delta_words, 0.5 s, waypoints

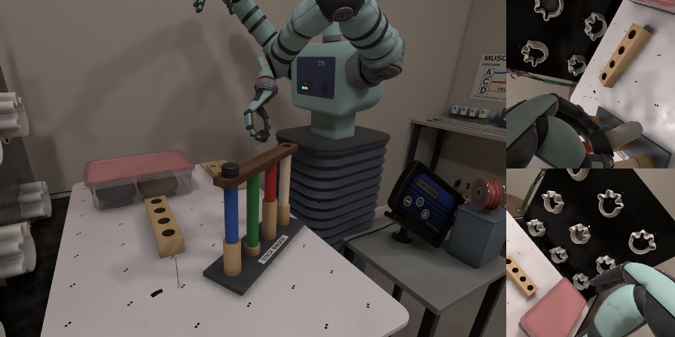R -107 -128 909, 0 100 0, -85 0 -52, 81, tips 13 -10 103, 18 89 104, 3 89 105. L 25 194 759, 30 92 -26, 74 -5 67, 26, tips 13 -18 104, 18 -56 106, 3 -57 105. Base. Camera 429, 0 36 93, 100 -1 0

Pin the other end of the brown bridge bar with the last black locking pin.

R away 1 tipaway 0 L right 30 up 62 near 54 tipnear 22 ccw 6 tipright 20 close 15t501487497i499509498m500505498 B500500500
